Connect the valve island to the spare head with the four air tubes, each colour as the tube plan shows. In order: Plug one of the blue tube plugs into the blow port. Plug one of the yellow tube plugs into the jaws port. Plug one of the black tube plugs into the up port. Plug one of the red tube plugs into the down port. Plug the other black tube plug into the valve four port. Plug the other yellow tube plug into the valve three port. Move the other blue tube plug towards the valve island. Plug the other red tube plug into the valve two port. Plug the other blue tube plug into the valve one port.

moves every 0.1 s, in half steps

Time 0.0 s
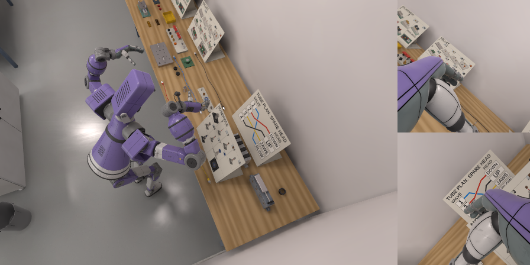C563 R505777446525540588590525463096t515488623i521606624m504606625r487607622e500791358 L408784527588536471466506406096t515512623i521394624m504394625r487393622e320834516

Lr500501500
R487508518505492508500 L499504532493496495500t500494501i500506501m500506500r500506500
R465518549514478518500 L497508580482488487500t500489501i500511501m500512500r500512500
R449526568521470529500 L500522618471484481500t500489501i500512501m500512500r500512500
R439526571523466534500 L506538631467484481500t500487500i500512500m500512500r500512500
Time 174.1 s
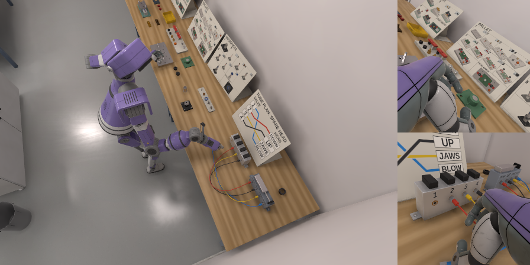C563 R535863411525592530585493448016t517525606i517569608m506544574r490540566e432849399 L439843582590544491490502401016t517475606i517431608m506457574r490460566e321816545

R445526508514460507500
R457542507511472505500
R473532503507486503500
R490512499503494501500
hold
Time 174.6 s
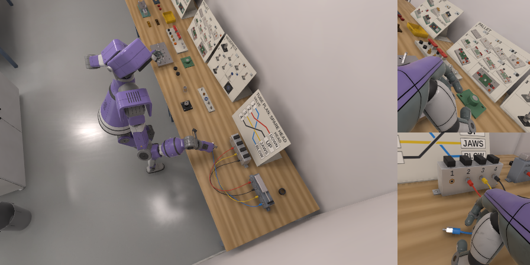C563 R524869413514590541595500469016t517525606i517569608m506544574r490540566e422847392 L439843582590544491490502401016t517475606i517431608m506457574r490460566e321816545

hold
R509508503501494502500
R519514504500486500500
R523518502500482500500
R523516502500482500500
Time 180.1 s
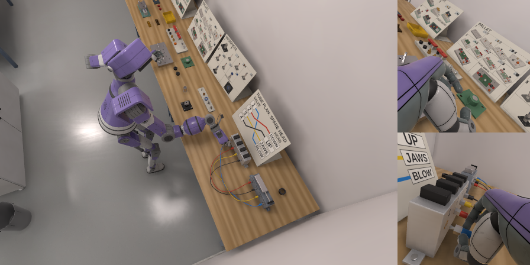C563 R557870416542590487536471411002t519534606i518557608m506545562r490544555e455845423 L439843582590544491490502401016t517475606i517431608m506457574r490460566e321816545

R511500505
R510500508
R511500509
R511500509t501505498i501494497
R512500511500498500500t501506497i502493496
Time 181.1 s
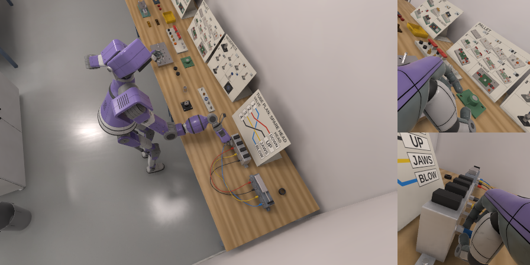C563 R560870417541590487536471411001t518535605i519558608m506545562r490544555e459843425 L439843581590544491490502401016t517475606i517431608m506457574r490460566e321816545

hold
R507496510
R503500505
R499500503
R497502499
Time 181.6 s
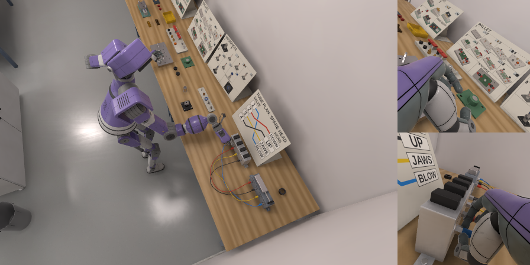C563 R560870417542590487536471411001t519535606i521558609m506545562r490544555e458843425 L439843582590544491490502401016t517475606i517431608m506457574r490460566e321816545

R497500499
R498500501i500488493
hold
hold
R497500499
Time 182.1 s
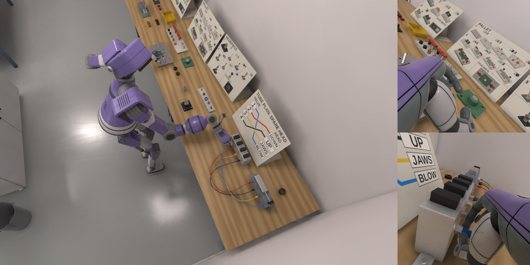C563 R560870417542590488537471412001t519535606i520557608m506545562r490544555e458843424 L439843582590544491490502401016t517475606i517431608m506457574r490460566e321816545

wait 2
R498500501t500504498i500494497
R501500502t499500500i500499500
Rt500499500i500501500
Rt500498500i500502500
R500502500t500498500i500502500
Rt500497500i500503499
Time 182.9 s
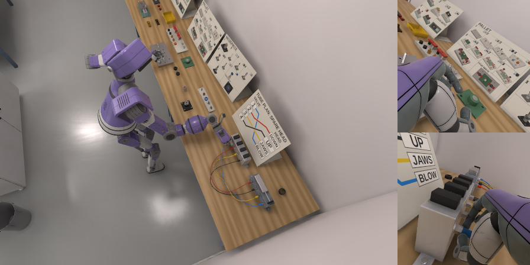C563 R560870417542590487536471412004t519533606i519560609m506545562r490544555e458843425 L439843582590544491490502401016t517475606i517431608m506457574r490460566e321816545

Rt499492501i499510499m500499504r500498504
R497496499i499510499m500499506r500499505
R484476501i498506500r500499505
R469456501t499498500m500500506r500499506
R454448492m500500506
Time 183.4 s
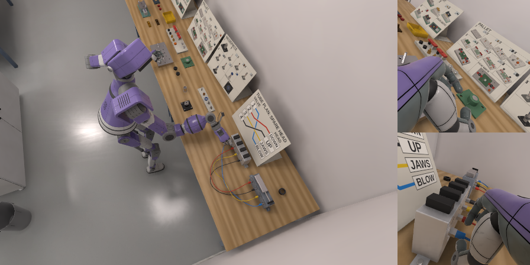C563 R557865417542590488537471412017t518525607i517569608m506544569r490542561e456845424 L439843582590544491490502401016t517475606i517431608m506457574r490460566e321816545

R444446484r500499504e467516476
R443452480m500500503r500499503e468514473
R445464479e466514474
R446492473496496501500
R447522468492490498500
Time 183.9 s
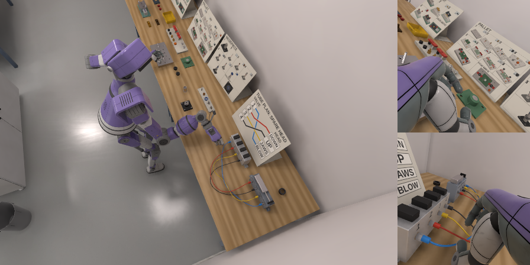C563 R542855412542590487538470413017t517525607i517569608m506544574r490540566e445849417 L439843582590544491490502401016t517475606i517431608m506457574r490460566e321816545

R440532461491486497500
R432530456489484498500
R427520455486482497500e400498429
R427508455485482496500e402488428
R435498457484486494500e414482439
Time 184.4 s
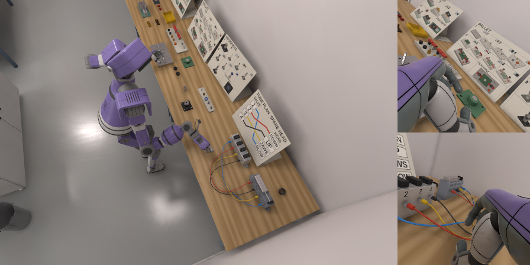C563 R524861400548587484549459423017t517525607i517569608m506544574r490540566e420850400 L439843582590544491490502401016t517475606i517431608m506457574r490460566e321816545

R450494464485490496500e435482452
R474492479e466488474
hold
hold
hold
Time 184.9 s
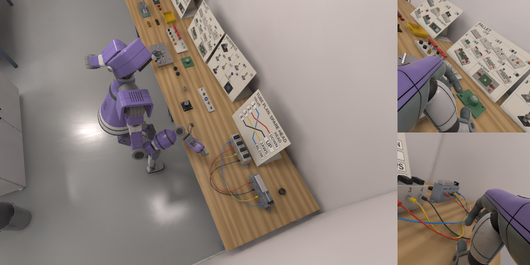C563 R517859395550584481552453429017t517525607i517569608m506544574r490540566e412848393 L439843582590544491490502401016t517475606i517431608m506457574r490460566e321816546

B500500499
B499500492
B499501480
B498502465
B497503451
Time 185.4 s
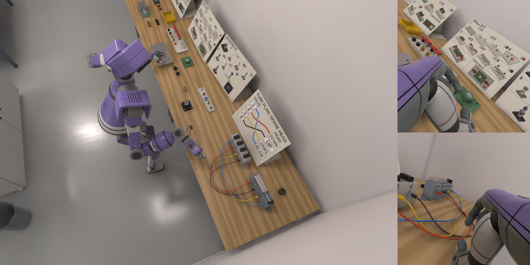C563 R512859388549584478548453426017t517525607i517569608m506544574r490540566e407848392 L445843579589544486484502401016t517475606i517431608m506457574r490460566e325816549

B497504440
B497504434
R500500500 B496505429
B496505427
B497504431
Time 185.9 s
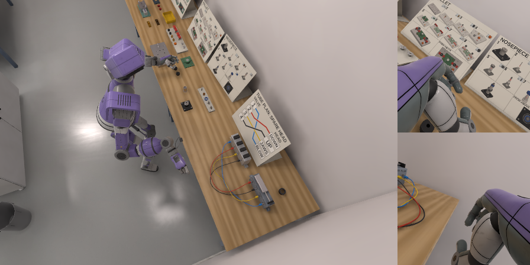C563 R486859362542584467528453416017t517525607i517569608m506544574r490540566e385848392 L468843564583544465460502408016t517475606i517431608m506457574r490460566e345816565

B497504435
B497503445
B497503454
B498502468
B499501483
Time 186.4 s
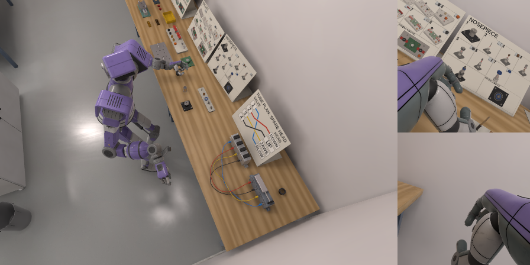C563 R462859347535584459511453412017t517525607i517569608m506544574r490540566e368848396 L483843548574544449443502418016t517475606i517431608m506457574r490460566e363816573

hold
hold
hold
hold
hold
hold
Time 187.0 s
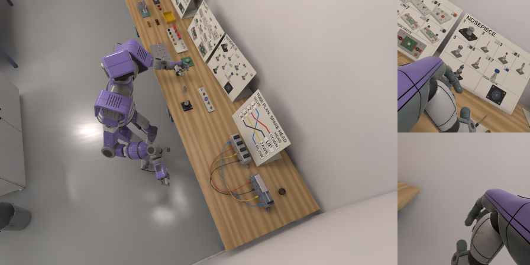C563 R461859346534584459510453412017t517525607i517569608m506544574r490540566e368848396 L484843547574544449442502418016t517475606i517431608m506457574r490460566e363816573

E507499
E526497
E556495
E588492
E618490
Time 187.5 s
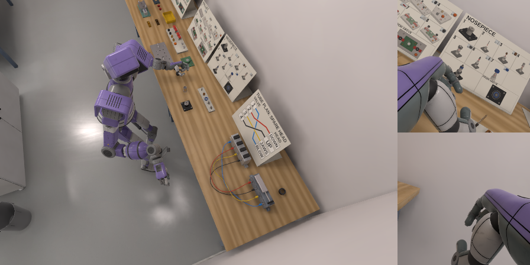C563 R461859346534584459510453412017t517525607i517569608m506544574r490540566e368848396 L484843547574544449442502418016t517475606i517431608m506457574r490460566e363816574

E638488
E650487
E649487
E639487
E620489
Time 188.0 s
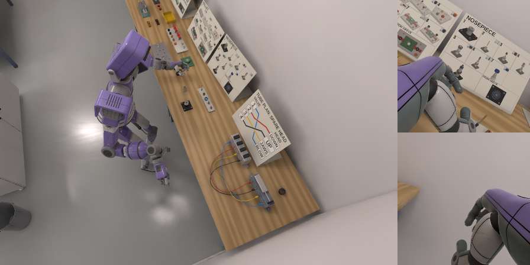C563 R461859346534584459510453412017t517525607i517569608m506544574r490540566e368848396 L484843547574544449442502418016t517475606i517431608m506457574r490460566e363816574

E592492
E557495
hold
hold
hold
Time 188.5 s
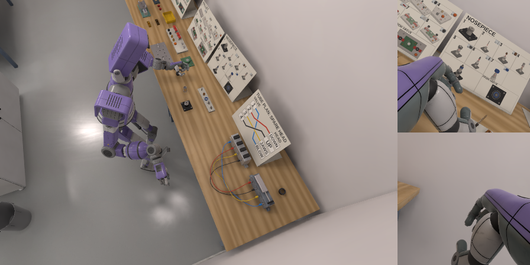C563 R461859346534584459510453412017t517525607i517569608m506544574r490540566e368848396 L484843547574544449442502418016t517475606i517431608m506457574r490460566e363816574

hold
hold
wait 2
B499501492
B498504476
B497507459
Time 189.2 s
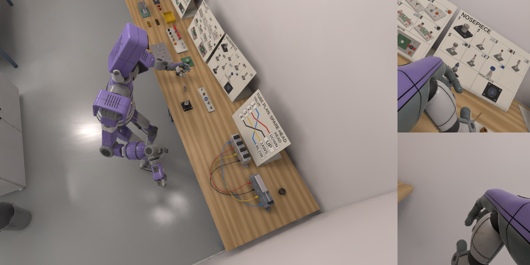C563 R454860344532584457506453412017t517525607i517569608m506544574r490540566e365848398 L487843543571544445438502421016t517475606i517431608m506457574r490460566e366816575

B497508450
B497508451
B497506462
B499503481
hold
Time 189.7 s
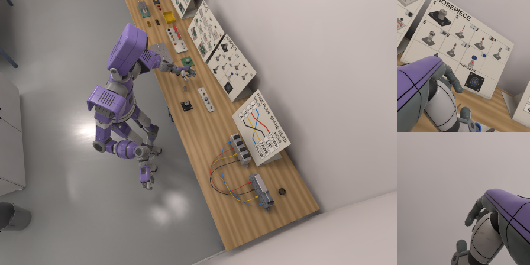C563 R436859339526584453494453412017t517525607i517569608m506544574r490540566e354848405 L495843533563544436429502430016t517475606i517431608m506457574r490460566e381816580

hold
hold
hold
hold
Lt500501503i499498504m500500502
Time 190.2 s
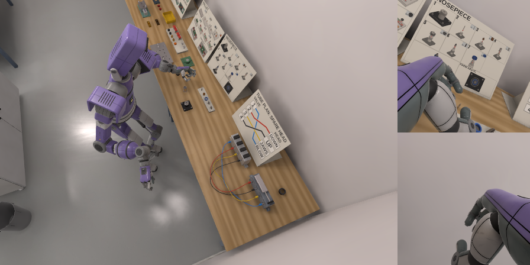C563 R437859339526584453494453412017t517525607i517569608m506544574r490540566e354848405 L495843533564544436429502430016t517475606i517431608m506457574r490460566e381816580

Lt501509512i499488513m499498517r500502510
Lt500523517i501474517m498479540r499493535
Lt500532514i504472512m498456546r497467553
Lt498528506i503480504m499445534r498440545
Li503492500m500457513r499445522
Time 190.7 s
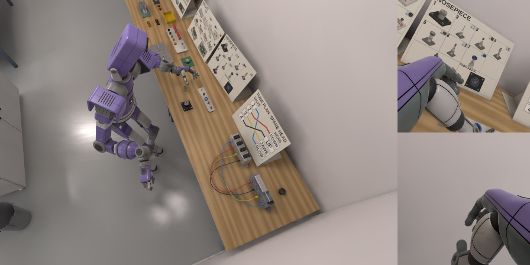C563 R437859339526584453494453412017t517525607i517569608m506544574r490540566e354848405 L495843533564544436429502430090t516509624i519398625m504410626r488419623e381816580

Lt498506498i502494499m500476501r499463503
Lt499502499m500490499r500483498
hold
Lr500497499
hold
L502500498t500494501i500501500m500501499r500502500
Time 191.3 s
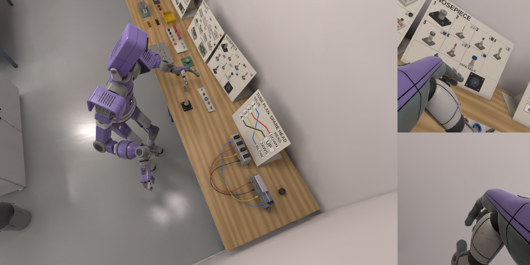C563 R437859339526584453494453412017t517525607i517569608m506544574r490540566e354848405 L495843533564544436429502430096t515512623i521396625m504394626r488393621e381816580

L515504470496508500500t500487502i500507501m500507500r500507500
L533508435492518502500t500483501i500511500m500511499r500512500
L548506413492526502500t500486500i500507499m500512500r500512500
L552500403496530502500t500489500i500504498m500512500r500512500e616510519
L548494405500530502500t500493500i500506499m500513500r500512500e622496517
